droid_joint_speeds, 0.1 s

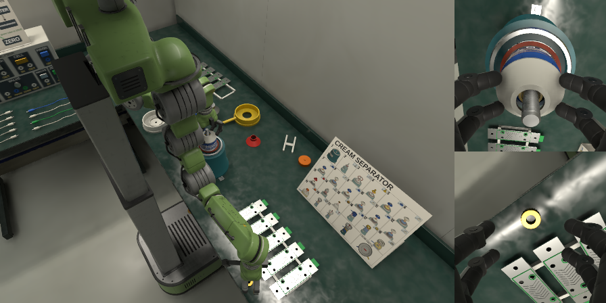R joints 89 -8 16 93 136 126 -9, 84 -540 866, 0 0 -100, 56 83 0, 74, tips 19 -45 146, 18 45 146, -18 45 146, -18 -45 147. L joints -48 -47 64 95 122 146 -4, 253 1 989, 0 -1 -100, 99 10 0, 56, tips 18 36 136, 18 -36 137, -18 -36 136, -18 36 137. Torso joints 838. Base. Camera -136 -773 1919, 34 54 -77, 83 -55 -2

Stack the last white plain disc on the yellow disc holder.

[0.00, 0.00, 0.00, 0.00, 0.00, 0.00, 0.00, 0.41, 0.000, 0.000, 0.000, 0.000, 0.000, 0.000, 0.000, 0.000, 0.000, 0.000, 0.000, 0.000, 0.02, 0.06, -0.15, 0.04, 0.10, -0.13, 0.08, 0.67, 0.000, 0.000, 0.000, 0.000, 0.000, 0.000, 0.000, 0.000, 0.000, 0.000, 0.000, 0.000, 0.000, 0.000, 0.000, 0.00]
